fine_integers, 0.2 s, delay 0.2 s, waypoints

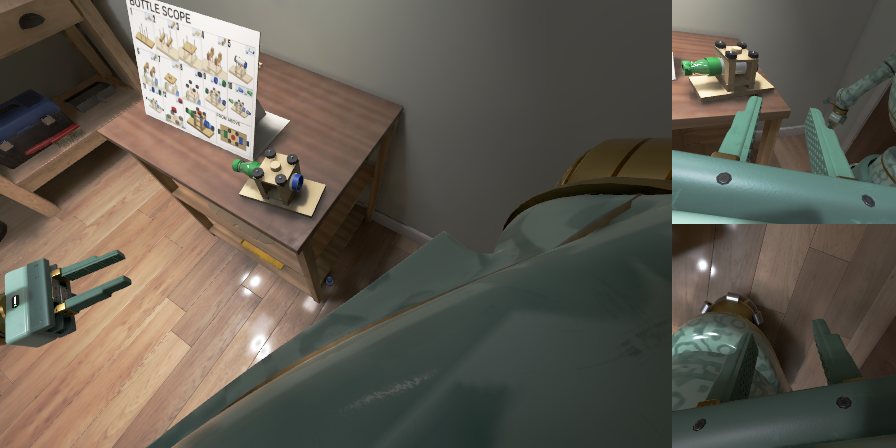R 75 -385 482, 1 0 -100, -57 -82 0, 50. L 434 176 927, -5 -99 -11, -100 5 1, 40. Base. Head -35 62. Camera 133 -38 1316, 38 -27 -88, -57 -82 0
7526,-38472,48222,29953,-9470,153,5003,43375,17606,92723,12516,-13072,11193,3953,0,0,0,-6112,10833

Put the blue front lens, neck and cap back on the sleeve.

7567,-38498,48254,29959,-9558,32,5003,43426,17667,92685,12506,-13067,11185,3953,-651,-1682,502,-6087,10822
